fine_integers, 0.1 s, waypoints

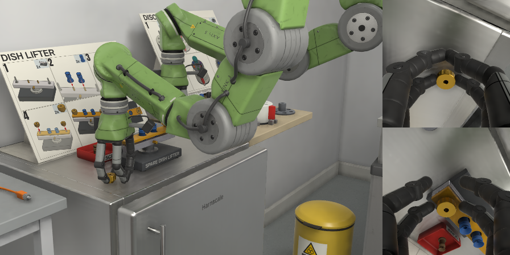R 496 -128 92, 0 0 -100, -76 65 0, 32, tips 18 -24 147, 18 24 146, -18 24 146, -18 -24 147. L 480 120 18, 0 -1 -100, -25 97 -1, 0, tips 18 4 145, 18 -6 146, -18 -17 146, -18 17 146. Base. Camera -214 927 422, 51 -82 -27, -85 -53 1
49579,-12825,9209,13184,-28495,-18,3186,1844,-2405,14688,1842,2381,14641,-1842,2427,14614,-1842,-2398,14690,48008,12010,1765,3937,-31149,89,0,1830,368,14511,1842,-640,14553,-1842,-1749,14578,-1842,1733,14583,0,0,0

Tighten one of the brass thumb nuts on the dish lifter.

51052,-13295,9103,24274,-19893,71,3199,1844,-2411,14652,1842,2390,14635,-1842,2480,14644,-1842,-2460,14664,48017,11995,1780,3938,-31153,86,0,1830,-1134,13705,1842,1669,13251,-1842,740,13478,-1842,-737,13489,36,-69,0
